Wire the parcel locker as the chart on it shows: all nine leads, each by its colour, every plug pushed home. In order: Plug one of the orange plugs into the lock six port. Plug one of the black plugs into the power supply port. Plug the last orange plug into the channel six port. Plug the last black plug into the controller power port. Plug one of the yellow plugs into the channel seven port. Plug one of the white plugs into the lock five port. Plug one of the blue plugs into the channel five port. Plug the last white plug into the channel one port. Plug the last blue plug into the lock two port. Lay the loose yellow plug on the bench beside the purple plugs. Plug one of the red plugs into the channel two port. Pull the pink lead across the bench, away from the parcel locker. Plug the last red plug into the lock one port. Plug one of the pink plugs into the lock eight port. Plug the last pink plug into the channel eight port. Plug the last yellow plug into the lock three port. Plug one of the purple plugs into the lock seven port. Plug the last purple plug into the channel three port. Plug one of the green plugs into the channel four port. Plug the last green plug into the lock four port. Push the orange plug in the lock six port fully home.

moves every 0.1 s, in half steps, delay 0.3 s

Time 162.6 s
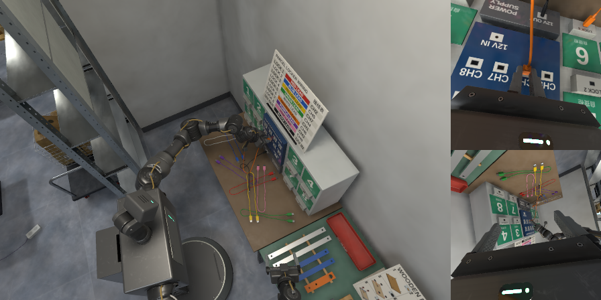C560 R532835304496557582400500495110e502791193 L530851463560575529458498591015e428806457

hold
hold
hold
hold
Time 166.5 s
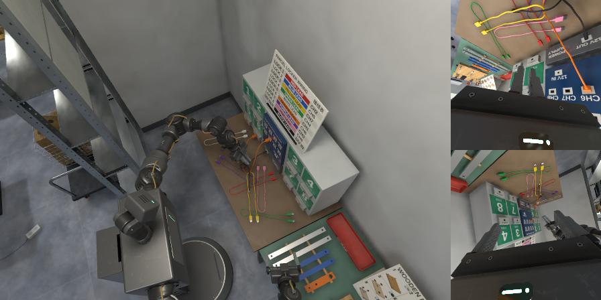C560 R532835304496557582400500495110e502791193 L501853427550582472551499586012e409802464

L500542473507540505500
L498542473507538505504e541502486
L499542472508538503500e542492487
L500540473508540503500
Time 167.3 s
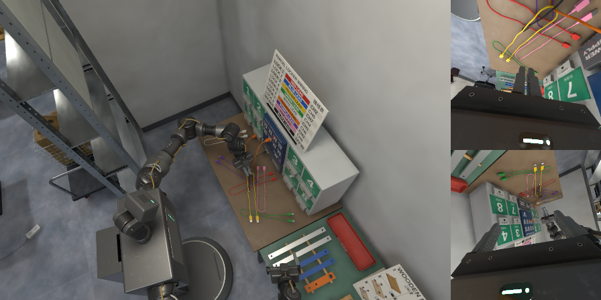C560 R532835304496557582400500495110e502791193 L501869416525588459588497547006e423805459

L499540474508538503500
L497542476507538505500e554496471
L499546477507534505500
L500550482505530503500
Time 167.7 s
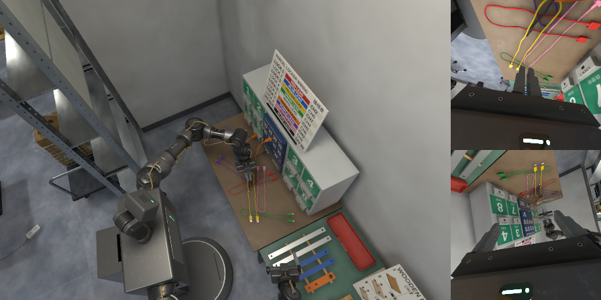C560 R533835304496557582400500495110e502791193 L501876412514590458596498526006e433804455

L498558489504520502500
L499562496
L500562500
L502554499
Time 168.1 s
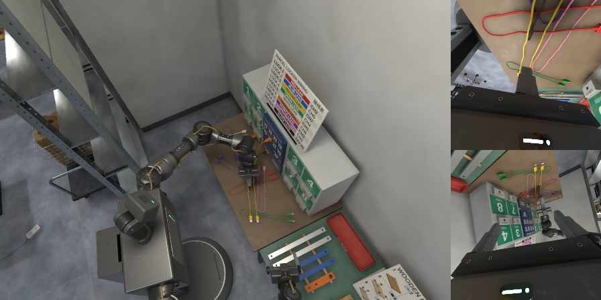C560 R533835304496557582400500495110e502791193 L501884408501592460600500503000e443804449

L502544499
L500534497
L499524498
L497516500
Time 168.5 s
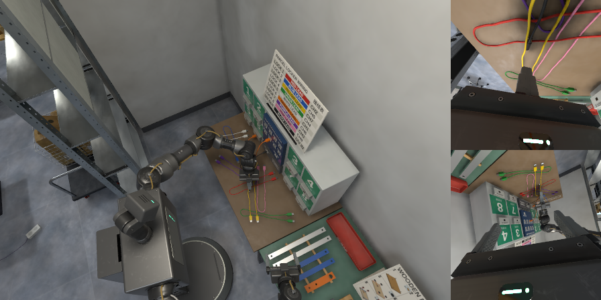C560 R532835304496557582400500495110e502791193 L501896407499592461600500499000e445810445

L500508500
hold
hold
hold
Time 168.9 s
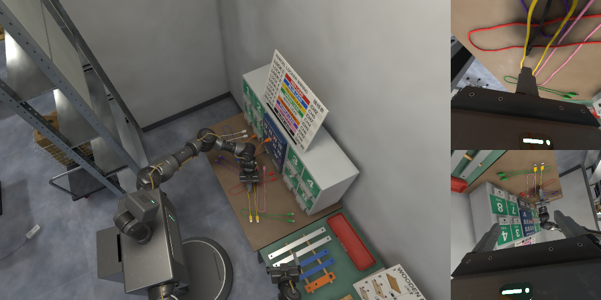C560 R533835304496557582400500495110e502791193 L501902407500592461600500499000e446813444

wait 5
L500504500500502500500
L503510500503502500500
L506518500503504500500
L507524499503504500500
L506528498
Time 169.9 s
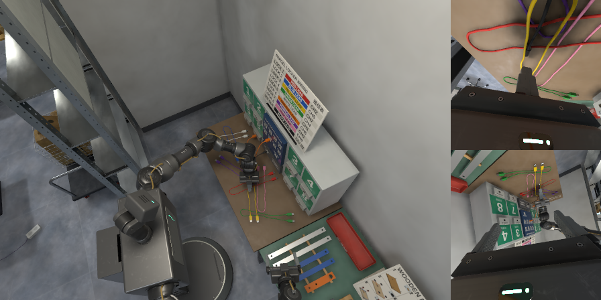C560 R532835304496557582400500495110e502791193 L501902407499592461600500498000e446813443

L503526497
L500520500
L500512503502500499514
L498504501502500499508
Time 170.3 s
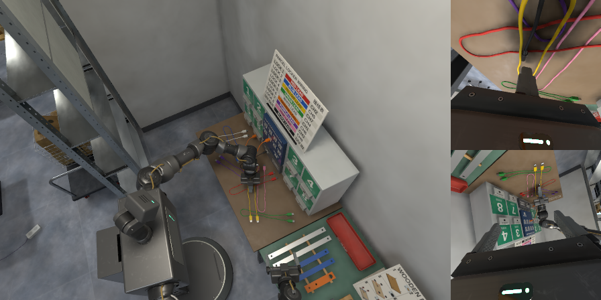C560 R533835304496557582400500495110e502791193 L502906407499593462600500496000e449815440

L496500501500500500511
L493498501
L492500499500500500510
L492500499
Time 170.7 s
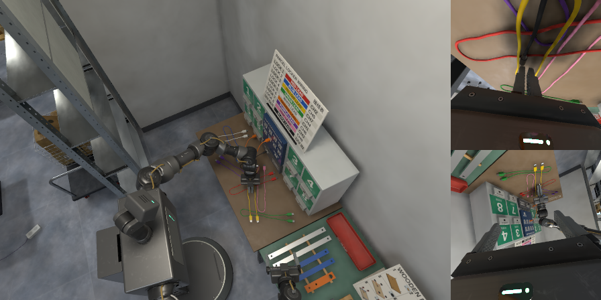C560 R532835304496557582400500495110e502791193 L502909407499593463600500496012e449816439

L492498499500500500506
L492498499
L492500499
hold
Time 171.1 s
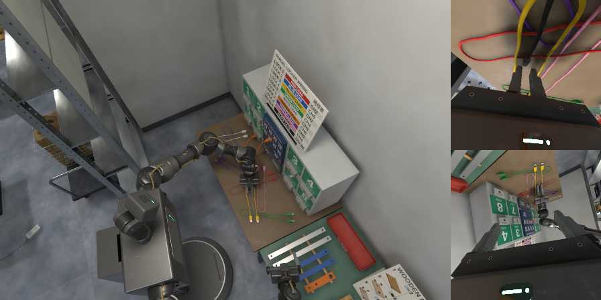C560 R533835304496557582400500495110e502791193 L500909407499593463600500496022e448816440

L498500504
L499500508
L499500514
L499500517
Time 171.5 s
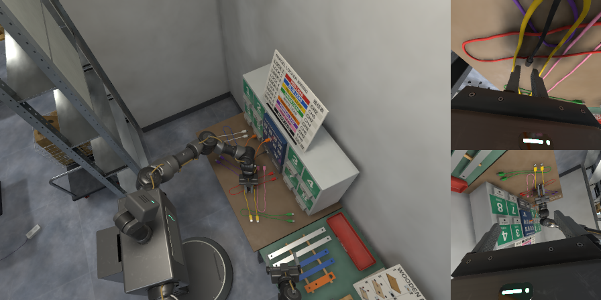C560 R532835304496557582400500495110e502791193 L499909407499593463600500496023e446816441

L500500516
L500498516
L500498516
L502500514
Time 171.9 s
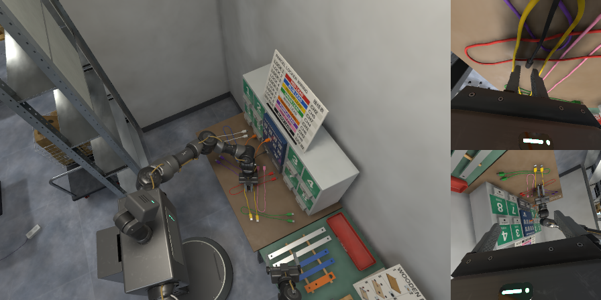C560 R533835304496557582400500495110e502791193 L499909409498593463600500496023e446816442

L501500510
L501500504
hold
hold
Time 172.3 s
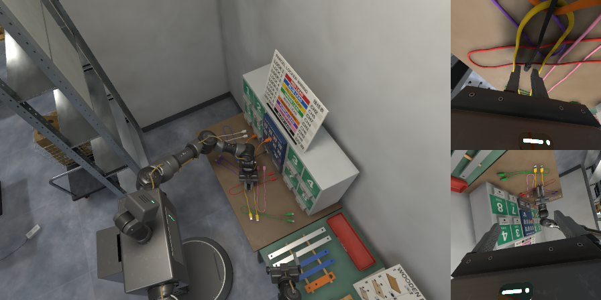C560 R532835304496557582400500495110e502791193 L499909412498593463600500496023e446815442

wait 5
L500502503502498499497
L501502507502496499496
L499504508503496500500
L500502506503496500506
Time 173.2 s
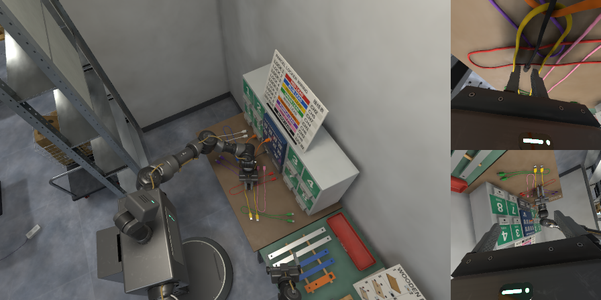C560 R533835304496557582400500495110e502791193 L499909412499593463600500496023e447815442

L500502503503498500515
hold
hold
L500500500500500500492
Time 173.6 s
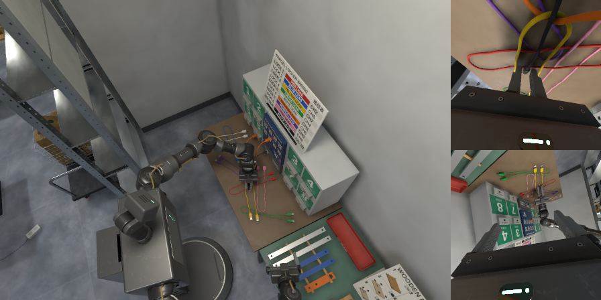C560 R533835304496557582400500495110e502791193 L499909414500593464600500499018e446816442

hold
hold
hold
hold
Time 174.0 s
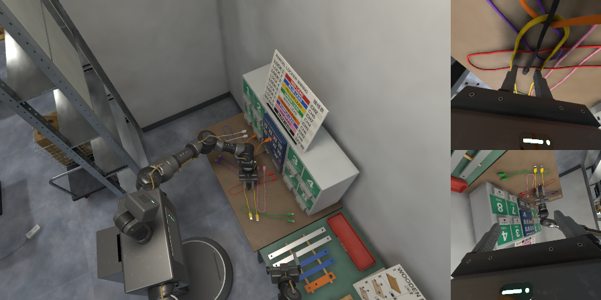C560 R533835304496557582400500495110e502791193 L500910414500594465600500499031e446816442

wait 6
L497500500500500500482
hold
hold
hold
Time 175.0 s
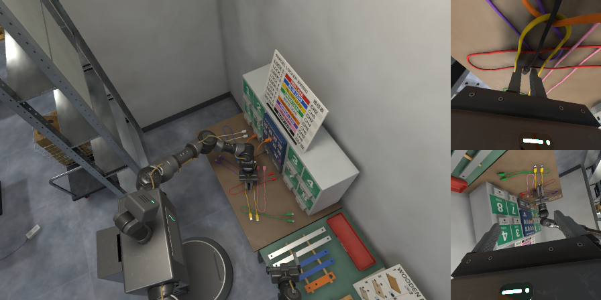C560 R533835304496557582400500495110e502791193 L500910414500594465600500499018e446816442

hold
hold
hold
hold
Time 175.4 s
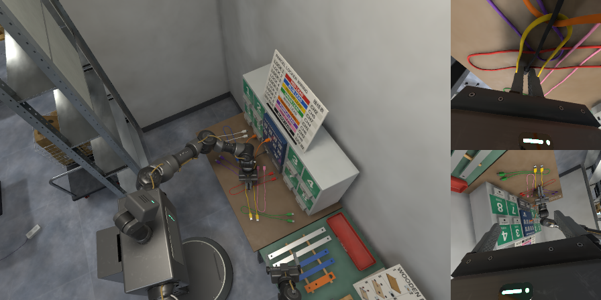C560 R533835304496557582400500495110e502791193 L499910414500594465600500499011e446816442

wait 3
L500490500
L500480500
L498466501
L498456501
L497444500499498498500
L499438498497494500500e484464524
L499444498496484498500
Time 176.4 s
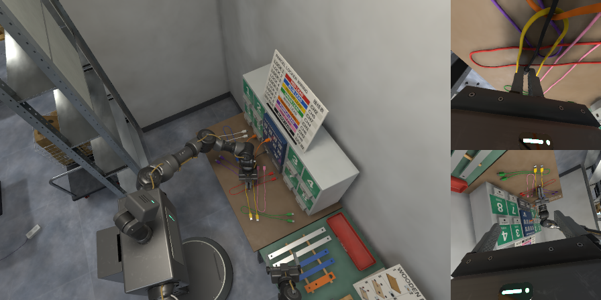C560 R533835304496557582400500495110e502791193 L499906414500594465600500499011e445814444

L502458499493476498500
L503472500492468497500
L504478499492464497500
L504480499492462497500
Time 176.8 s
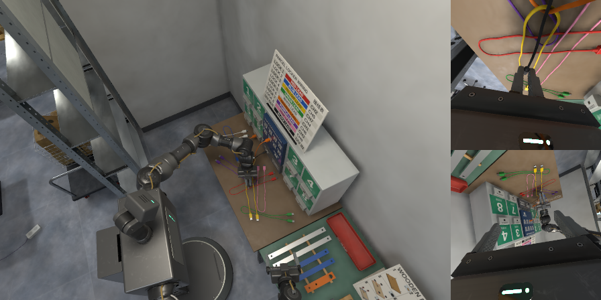C560 R533835304496557582400500495110e502791193 L499895414502593464600499504011e442808448

L504480499490462495500
L504480499490462495500
L506480500490460495500
L506478500490460495500
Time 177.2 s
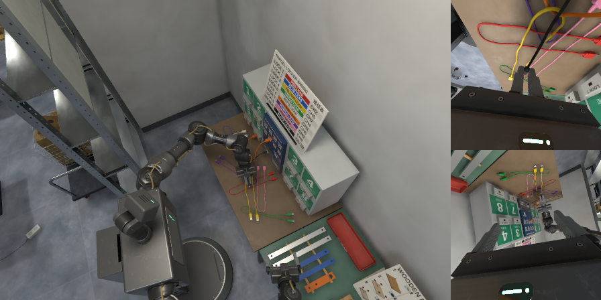C560 R533835304496557582400500495110e502791193 L500891414511591461597498523011e434809453

L504478502490462495500
L504480502492462497500
L503480503492462497500
L504480502490462495500
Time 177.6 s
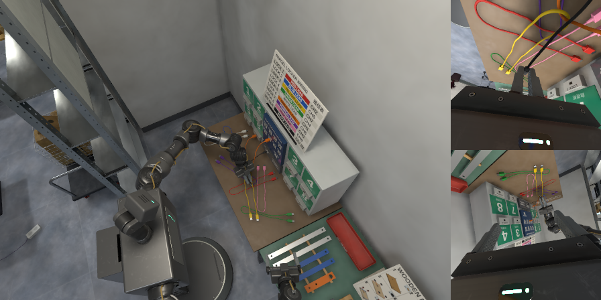C560 R532835304496557582400500495110e502791193 L501887413525588460588497548011e426810457

L504482505492462494500
L508482506492462494500
L509482511495462494500
L512482514496462493500
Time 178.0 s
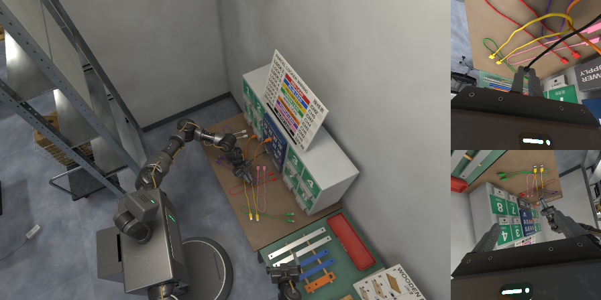C560 R533835304496557582400500495110e502791193 L502883414538585464570499571011e418811459

L514484517499462493500
L517486520498460491500
L520486520498460491500e493500501
L518486521501462492500
